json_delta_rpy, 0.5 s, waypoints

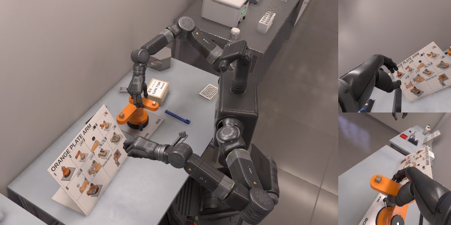R 434 -15 261, -26 6 -96, 24 97 -1, 40, tips 15 18 124, 24 73 126, 6 73 125, -10 42 56, -22 41 51. L 400 370 373, 51 -14 -85, -82 22 -53, 30, tips 15 -24 124, 24 -69 126, 6 -69 125, -10 -40 66, -22 -40 59. Base. Camera 222 1128 1423, 5 -69 -73, -99 -14 7

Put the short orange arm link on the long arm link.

{"right": {"position": {"x": 53.8, "y": 59.8, "z": -23.8}, "rotation": {"roll": 0.4, "pitch": -0.8, "yaw": -8.6}, "grip": 0.26, "thumb": {"thumb_x": 2.2, "thumb_y": 28.7, "thumb_z": -7.2}, "index": {"index_x": -1.5, "index_y": -15.6, "index_z": -3.4}, "middle": {"middle_x": -0.5, "middle_y": -13.5, "middle_z": -4.2}, "ring": {"ring_x": -0.4, "ring_y": -0.5, "ring_z": 0.6}, "little": {"little_x": 0.3, "little_y": 0.0, "little_z": -0.1}}, "left": {"position": {"x": 0.8, "y": 0.3, "z": -0.7}, "thumb": {"thumb_x": 0.0, "thumb_y": 0.3, "thumb_z": 0.7}, "index": {"index_x": 0.6, "index_y": 0.0, "index_z": 0.1}, "middle": {"middle_x": 0.0, "middle_y": 0.1, "middle_z": 0.0}, "ring": {"ring_x": 0.0, "ring_y": 0.0, "ring_z": 0.1}, "little": {"little_x": 0.1, "little_y": 0.0, "little_z": 0.1}}}
